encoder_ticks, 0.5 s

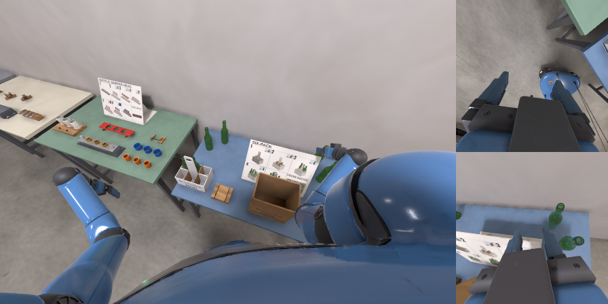R joints 62 17 93 30 -76 -41, 439 -670 317, 66 -23 -71, -33 -94 0, 45. L joints 31 27 78 0 -105 -31, 520 479 254, 0 0 -100, 0 -100 0, 94. Torso joints 831. Base. Head -16 54. Camera 100 -23 988, 57 -17 -80, -28 -96 0
2757,2244,3110,2385,1178,1583,45,2401,2355,2938,2048,851,1695,94,831,0,0,2048,1862,2657

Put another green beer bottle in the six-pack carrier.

2754,2240,3120,2382,1175,1586,45,2405,2359,2930,2050,854,1692,94,831,-4,-37,2042,1862,2657
